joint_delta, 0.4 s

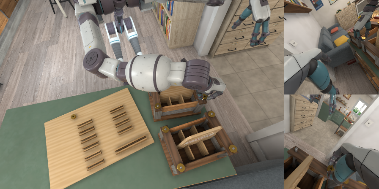R joints 119 6 -67 60 91 -74 -30, 872 198 929, 0 -1 -100, 16 99 -1, 17, tips 22 38 153, 33 77 155, 9 74 154. L joints 83 72 -13 110 72 -93 24, 679 499 1046, 0 1 -100, -100 -1 0, 119, tips 21 14 152, 30 -130 154, 6 -130 154. Torso joints 280. Camera 1088 -155 1523, -49 11 -86, 34 94 -7

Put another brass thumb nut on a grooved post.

R497500500501498502499485t502532487i497480492m499486494
